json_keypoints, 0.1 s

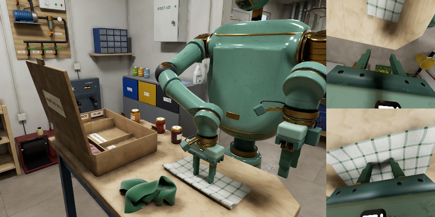R 411 56 14, 0 0 -100, 0 -100 0, 50. L 395 289 152, 0 0 -100, -100 0 0, 55. Base. Camera 928 405 438, -65 -70 -30, -73 68 1
{"right": {"points": [411.1, 56.8, 133.5, 411.0, 91.5, 13.5, 411.2, 21.4, 13.6]}, "left": {"points": [394.4, 288.2, 271.8, 357.5, 288.8, 151.7, 432.1, 288.5, 151.9]}, "base": [0.0, 0.0, 0.000]}

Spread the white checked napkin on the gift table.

{"right": {"points": [409.7, 56.5, 130.1, 410.1, 89.3, 10.2, 410.3, 24.1, 10.1]}, "left": {"points": [394.7, 288.3, 271.6, 357.5, 288.9, 151.4, 432.7, 288.6, 151.7]}, "base": [-0.2, 0.0, 0.000]}
